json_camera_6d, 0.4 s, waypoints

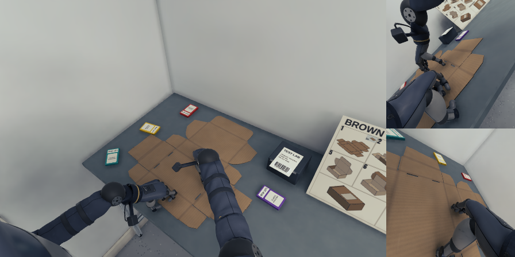R 30 164 965, 9 69 72, -20 -69 69, 96, tips 16 -11 122, 21 106 124, 4 106 126, -13 107 122, -28 104 102. L -100 277 886, 25 63 74, -84 51 -16, 15, tips 17 -26 108, 17 -67 108, 7 -44 74, -10 -40 66, -22 -39 59. Base. Camera 1655, -9 -71 -69
{"right": {"position": [0.030, 0.164, 0.965], "rotation": [-0.976, 0.206, -0.076, -0.200, -0.693, 0.692], "gripper": 0.096, "thumb": [0.016, -0.011, 0.122], "index": [0.021, 0.106, 0.124], "middle": [0.004, 0.106, 0.126], "ring": [-0.013, 0.107, 0.122], "little": [-0.028, 0.104, 0.102]}, "left": {"position": [-0.100, 0.277, 0.886], "rotation": [0.477, 0.584, -0.657, -0.843, 0.514, -0.155], "gripper": 0.015, "thumb": [0.017, -0.026, 0.108], "index": [0.017, -0.067, 0.108], "middle": [0.007, -0.044, 0.074], "ring": [-0.010, -0.040, 0.066], "little": [-0.022, -0.039, 0.059]}, "base": [0.000, 0.000, 0.000]}

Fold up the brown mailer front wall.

{"right": {"position": [0.032, 0.183, 0.975], "rotation": [-0.977, 0.198, -0.081, -0.195, -0.672, 0.715], "gripper": 0.086, "thumb": [0.018, -0.008, 0.122], "index": [0.021, 0.106, 0.124], "middle": [0.005, 0.098, 0.128], "ring": [-0.013, 0.107, 0.122], "little": [-0.028, 0.104, 0.102]}, "left": {"position": [-0.096, 0.269, 0.887], "rotation": [0.473, 0.585, -0.659, -0.805, 0.591, -0.053], "gripper": 0.000, "thumb": [0.016, -0.034, 0.105], "index": [0.017, -0.067, 0.108], "middle": [0.007, -0.044, 0.075], "ring": [-0.010, -0.040, 0.065], "little": [-0.021, -0.040, 0.059]}, "base": [0.000, 0.000, 0.000]}
